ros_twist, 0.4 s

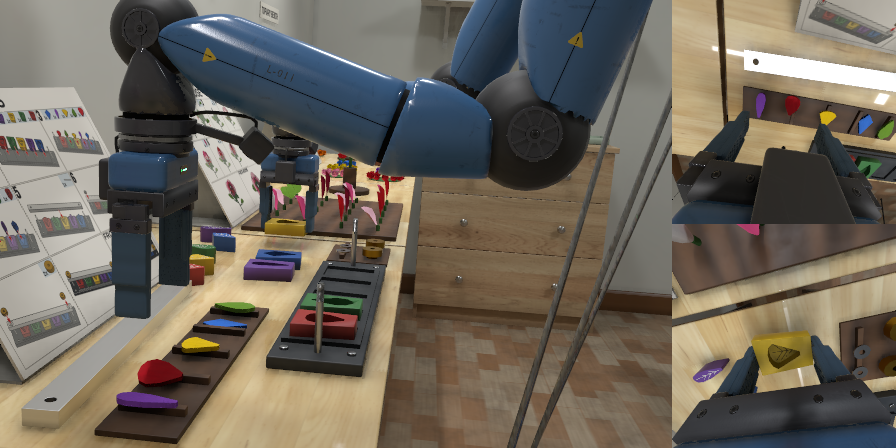R 495 -453 760, 0 0 -100, -100 4 0, 70. L 495 214 825, 0 0 -100, 0 -100 0, 94. Camera 264 846 1016, 11 -98 -19, -99 -12 5

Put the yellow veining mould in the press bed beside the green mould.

right_twist: {linear: {x: -0.024, y: 0.126, z: 0.061}, angular: {x: 0.00, y: 0.00, z: 0.00}}
right_gripper: {position: 0.064}
left_twist: {linear: {x: 0.000, y: 0.000, z: 0.000}, angular: {x: 0.00, y: 0.00, z: 0.00}}
left_gripper: {position: 0.094}
